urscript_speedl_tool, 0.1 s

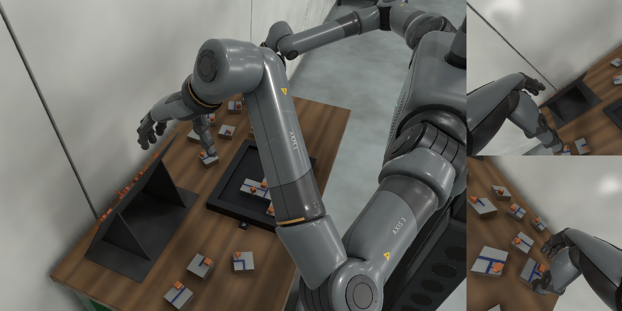R 53 766 1140, 1 100 0, -100 1 6, 56, tips 17 10 124, 27 83 125, 6 83 125, -13 40 67. L -99 460 503, 0 100 0, 91 0 -41, 96, tips 17 13 122, 29 -106 123, 6 -107 125, -18 -107 121. Base. Camera 836, -1 70 71, 100 1 0

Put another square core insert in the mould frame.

speedl(in_tool([-0.002, -0.003, 0.030, 0.00, 0.02, -0.04]), a=5) # right
rq_move(106) # right
set_thumb([0.000, 0.000, 0.000]) # right
set_index([0.000, 0.000, 0.000]) # right
set_middle([0.000, 0.000, 0.000]) # right
set_ring([0.000, 0.000, 0.000]) # right
speedl(in_tool([0.000, 0.000, 0.000, 0.00, 0.00, 0.00]), a=5) # left
rq_move(0) # left
set_thumb([0.000, 0.000, 0.000]) # left
set_index([0.000, 0.000, 0.000]) # left
set_middle([0.000, 0.000, 0.000]) # left
set_ring([0.000, 0.000, 0.000]) # left
set_base([0.000, 0.000, 0.00])
